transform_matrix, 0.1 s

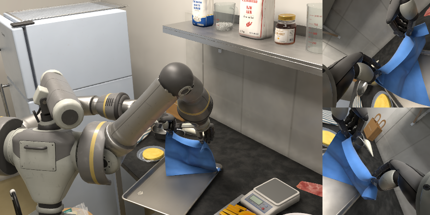R 488 -455 174, 8 -9 -99, 100 -2 8, 0, tips 17 40 101, 20 52 106, 3 44 104, -11 42 102, -23 44 92. L 540 -315 181, 22 -8 -97, -75 62 -22, 0, tips 18 -41 102, 23 -51 107, 4 -44 104, -10 -40 102, -24 -42 92. Camera -757 -597 886, 89 22 -41, 21 -98 -5
right matrix: 0.022 0.997 0.081 0.488 0.996 -0.015 -0.089 -0.455 -0.088 0.082 -0.993 0.174; gripper: 0.000; thumb: 0.017 0.040 0.101; index: 0.020 0.052 0.106; middle: 0.003 0.044 0.104; ring: -0.011 0.042 0.102; little: -0.023 0.044 0.092
left matrix: -0.621 -0.753 0.218 0.540 -0.780 0.620 -0.082 -0.315 -0.073 -0.221 -0.973 0.181; gripper: 0.000; thumb: 0.018 -0.041 0.102; index: 0.023 -0.051 0.107; middle: 0.004 -0.044 0.104; ring: -0.010 -0.040 0.102; little: -0.024 -0.042 0.092

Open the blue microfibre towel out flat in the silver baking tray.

right matrix: 0.033 0.994 0.106 0.515 0.995 -0.023 -0.093 -0.470 -0.089 0.108 -0.990 0.187; thumb: 0.016 0.060 0.090; index: 0.017 0.031 0.098; middle: 0.004 0.039 0.101; little: -0.023 0.043 0.092
left matrix: -0.627 -0.715 0.308 0.571 -0.775 0.610 -0.163 -0.332 -0.072 -0.341 -0.937 0.200; thumb: 0.017 -0.061 0.090; index: 0.016 -0.029 0.097; middle: 0.004 -0.038 0.101
